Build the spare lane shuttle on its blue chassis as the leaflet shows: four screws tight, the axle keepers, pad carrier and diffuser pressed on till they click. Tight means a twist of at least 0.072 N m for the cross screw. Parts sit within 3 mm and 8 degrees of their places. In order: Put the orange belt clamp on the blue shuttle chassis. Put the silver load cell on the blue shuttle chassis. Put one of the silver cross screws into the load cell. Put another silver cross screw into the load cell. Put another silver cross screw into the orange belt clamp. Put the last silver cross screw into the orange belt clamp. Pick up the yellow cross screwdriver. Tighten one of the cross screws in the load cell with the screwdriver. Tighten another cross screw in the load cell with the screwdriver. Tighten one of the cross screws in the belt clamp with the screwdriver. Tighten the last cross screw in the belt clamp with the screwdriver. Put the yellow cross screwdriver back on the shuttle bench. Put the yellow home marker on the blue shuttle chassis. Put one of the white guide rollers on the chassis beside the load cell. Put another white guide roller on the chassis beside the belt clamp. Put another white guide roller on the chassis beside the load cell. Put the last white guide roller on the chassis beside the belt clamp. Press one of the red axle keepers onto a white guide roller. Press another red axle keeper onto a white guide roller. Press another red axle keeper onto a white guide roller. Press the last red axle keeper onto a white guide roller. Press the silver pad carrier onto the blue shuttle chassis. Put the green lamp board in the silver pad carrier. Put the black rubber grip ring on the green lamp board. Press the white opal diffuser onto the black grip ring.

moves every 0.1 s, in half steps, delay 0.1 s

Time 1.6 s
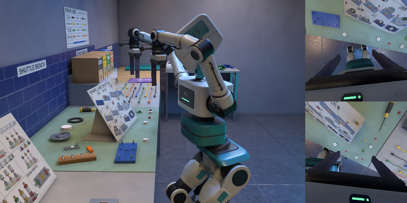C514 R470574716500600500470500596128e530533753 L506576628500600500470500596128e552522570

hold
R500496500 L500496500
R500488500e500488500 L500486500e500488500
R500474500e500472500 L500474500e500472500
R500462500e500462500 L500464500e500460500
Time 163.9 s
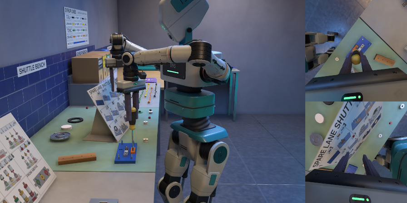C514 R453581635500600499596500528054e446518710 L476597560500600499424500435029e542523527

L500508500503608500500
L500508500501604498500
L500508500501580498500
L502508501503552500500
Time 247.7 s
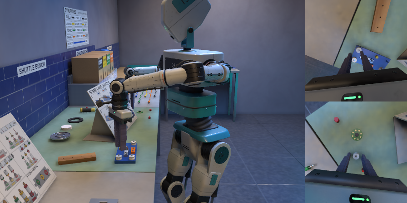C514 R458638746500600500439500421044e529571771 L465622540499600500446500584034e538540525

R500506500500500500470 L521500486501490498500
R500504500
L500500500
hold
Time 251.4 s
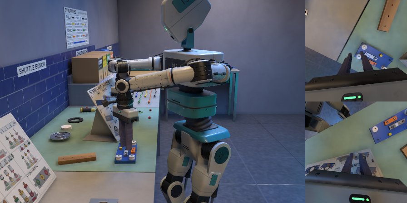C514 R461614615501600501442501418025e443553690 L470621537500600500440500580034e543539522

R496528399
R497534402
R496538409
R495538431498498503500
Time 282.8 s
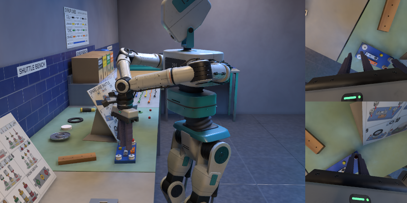C514 R459630585484598513562500579014e462537647 L470621537500600500440500580034e543539522

R500516500
R500516500
R500516500
R500518500
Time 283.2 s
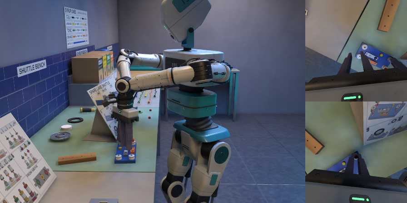C514 R459632585483598512562500579014e462538646 L470621537500600500440500580034e543539522

R500514500
R500506500
R500498500
R500496500
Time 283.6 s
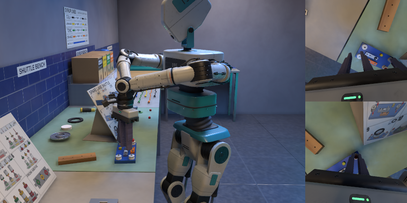C514 R459632585484598513562500579014e462539646 L470621537500600500440500580034e543539522

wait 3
R500498500
R500500500500500500510
hold
hold
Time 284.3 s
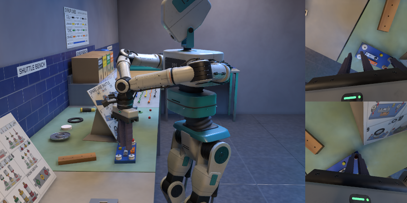C514 R459632585484598512562500579014e462539646 L470621537500600500440500580034e543539522

hold
hold
R502490501
R502476501 L500498503
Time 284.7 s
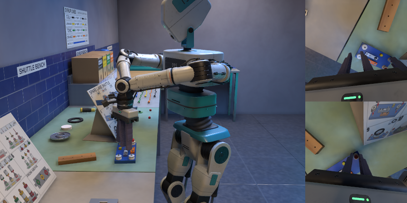C514 R459631585484598512562500579024e462538646 L470621537500600500440500580034e543539522

R504462508 L508492516
R510454520 L516486535
R525462549498500496500 L524478554
R540476576494500491500 L532472567
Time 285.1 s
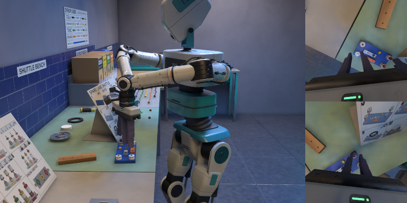C514 R461623588484598512561501579024e461533649 L473619542500600500440500580034e544538522

R549490590493500487500 L536468575
R553498596491500486500 L536466578
R553502596491500486500 L536468578
R549500590493500487500 L538468579
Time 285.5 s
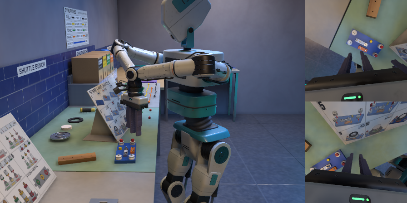C514 R472621608492600505561501579024e452526667 L480612558499600500440500580034e546533522

R543502576494500488500 L536470578e490472513
R532502557494502491500 L534472571
R517502531 L526476558
R506500509 L520482543
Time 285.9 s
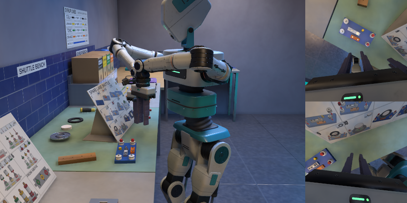C514 R480621623499600499562501579024e448525684 L488605574499600500440500580034e544528524

L513492523
L505498506
R500502500501498498500
hold
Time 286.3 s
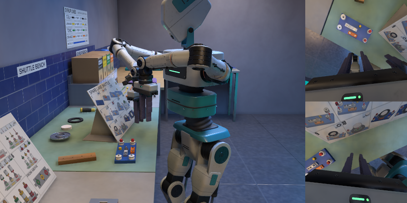C514 R480621623500600500562500579024e447525685 L490604579500600500440500580034e543526526

R500500500
hold
B500500496
B500500488
B500500480
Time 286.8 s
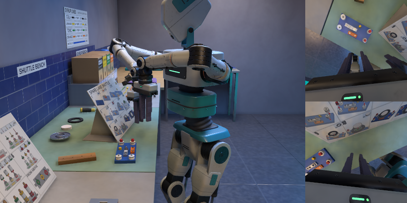C514 R480621623500600500562500579024e447525685 L490604579500600500441500580034e542526526

L499500502 B500500473
B500500465
R500500500500502500500 L499500502 B500500457
B500500451
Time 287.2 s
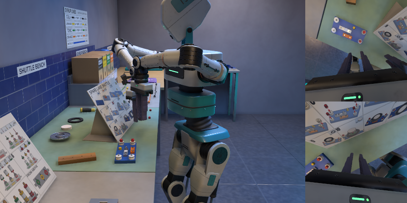C514 R478621630500600500568500574024e451525694 L484604585500600500447500585034e532526527

R500500503 B500500445
B500500439
B500500434
L499500502 B500500429
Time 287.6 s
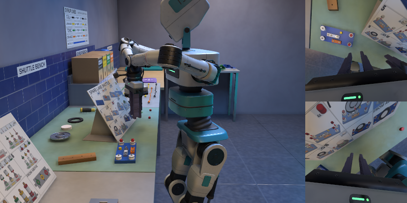C514 R476621644500600500580500561024e460525712 L475604598500600500462500593034e512526534

B500500425
B500500422
B500500420
B500500419
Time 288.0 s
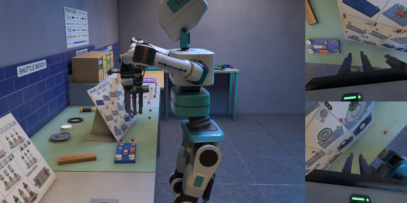C514 R477621663500600500591500541024e476525733 L465604619500600500484500599034e487526548

B500500418
B500500418
B500500419
B500500421
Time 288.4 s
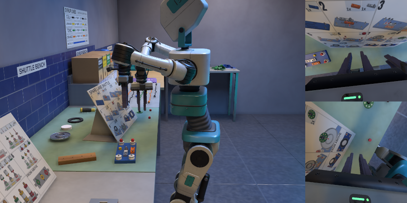C514 R483621683500600500599500517024e500525751 L461604644500600500509500600034e464526569

B500500423
B500500426
B500500431
B500500436
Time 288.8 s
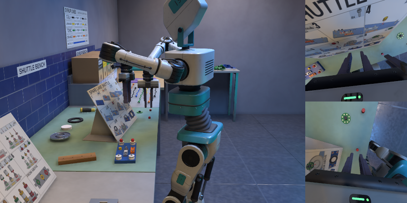C514 R493621700500600500600500494024e525525762 L462604667500600500532500595034e448526594

B500500441
B500500446
B500500453
B500500460
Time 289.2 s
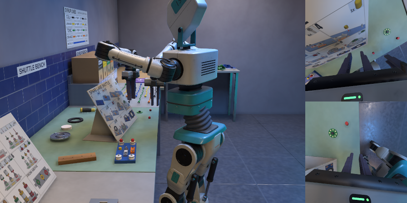C514 R504621712500600500597500475024e546525767 L467604685500600500549500587034e440526615

L500500497 B500500467
R498500499 B500500475
B500500483
R498500499 L498500499 B500500491
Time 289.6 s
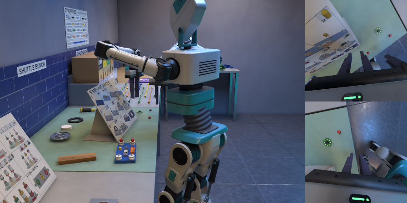C514 R510621717500600500594500465024e559525767 L471604694500600500558500582034e437526628

hold
hold
hold
hold
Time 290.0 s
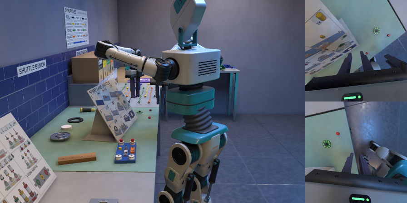C514 R511621718500600500593500464024e560525767 L472604695500600500559500581034e436526629

R516500515 L507510518
R531500531 L515520537
R547500551 L526530555
R559500561 L529536567
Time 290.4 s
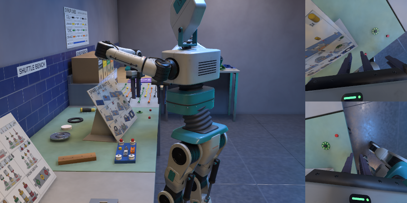C514 R514621721500600500593500464024e565525769 L473606699500600500559500581034e437527634

R566500565 L531540574
R566500568e604506519 L533542575
R565500567e604506512 L535542577502502501500
R563500563 L533542578
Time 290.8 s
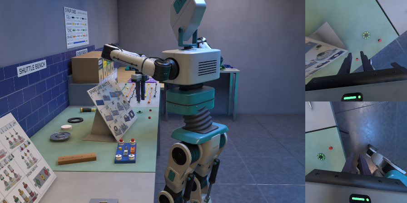C514 R528621735500600500593500464024e586527775 L480614714500600499559500581034e443532651

R551500552 L533542578
R539500538 L533542578
R520500520 L530540576e553532563
R507500508 L529538570503502500500e553530556
